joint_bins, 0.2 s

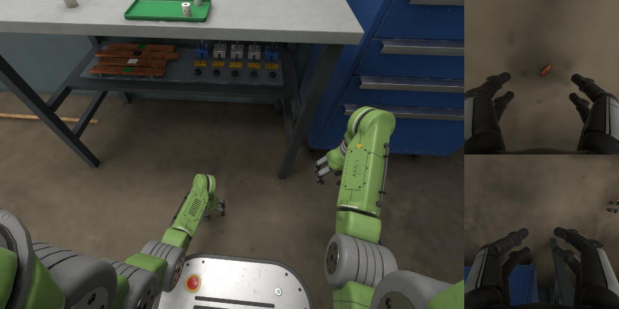R joints 13 -23 88 45 124 142 21, 473 -287 376, 0 0 -100, -1 100 0, 40, tips 18 -28 147, 18 28 147, -18 28 146, -18 -28 146. L joints -9 5 8 61 154 87 78, 443 138 50, 0 0 -100, -7 100 0, 98, tips 18 56 147, 18 -58 147, -18 -57 147, -18 58 147. Torso joints 162. Base. Head 5 55. Camera 104 6 998, 57 5 -82, 9 -100 0

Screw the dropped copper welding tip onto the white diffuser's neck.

128 128 128 128 128 128 128 81 128 128 128 128 128 128 128 128 128 128 128 128 130 129 126 127 129 127 155 174 128 125 128 128 131 128 128 132 128 128 125 128 128 128 128 128 128 128
